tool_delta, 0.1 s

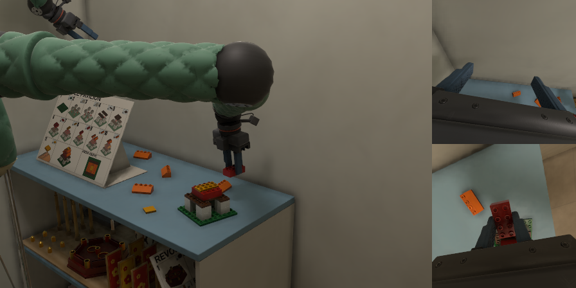R 48 535 1338, 9 99 8, 67 0 -75, 31. L -499 203 1882, 65 64 42, 65 -18 -74, 110. Base. Camera 643, 0 32 95, 100 1 0

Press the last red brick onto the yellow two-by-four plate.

R449500476499499508469 L500500500
